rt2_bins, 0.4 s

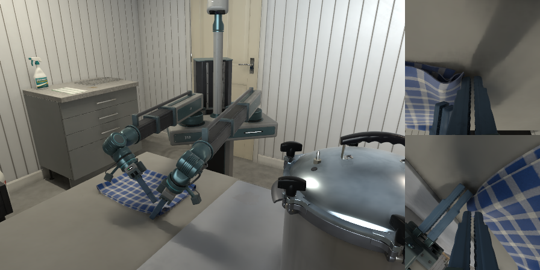R 675 -407 47, 49 51 -71, -84 9 -53, 4. L 717 -409 16, -23 -50 -84, 91 -41 0, 4. Camera 1536 -403 597, -92 18 -35, 20 98 -1

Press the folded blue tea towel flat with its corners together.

0 131 127 124 125 134 126 233 128 128 128 128 128 128 232
